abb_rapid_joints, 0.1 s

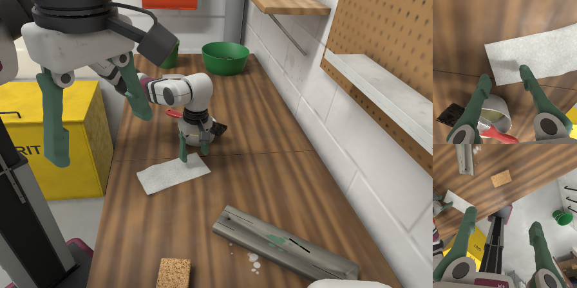R joints 105 1 18 -157 116 -153, 527 42 392, 0 0 -100, 0 -100 0, 100. L joints 6 36 107 40 -109 -7, 365 396 42, -1 -3 -100, -33 -94 3, 56. Torso joints 889. Camera 788 -106 594, -45 65 -62, 80 60 5
T_ROB_R: MoveAbsJ [105.4,1.3,17.6,-156.9,115.8,-153.1], vmax, fine, tool0;
T_ROB_R: g_MoveTo 100.0;
T_ROB_L: MoveAbsJ [5.6,35.5,107.0,39.7,-109.2,-6.5], vmax, fine, tool0;
T_ROB_L: g_MoveTo 56.1;
Set_torso [889.5];

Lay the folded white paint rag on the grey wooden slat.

T_ROB_R: MoveAbsJ [106.1,1.5,17.0,-156.7,115.9,-153.3], vmax, fine, tool0;
T_ROB_L: MoveAbsJ [5.4,36.1,108.1,40.4,-109.7,-5.8], vmax, fine, tool0;
Set_torso [883.4];
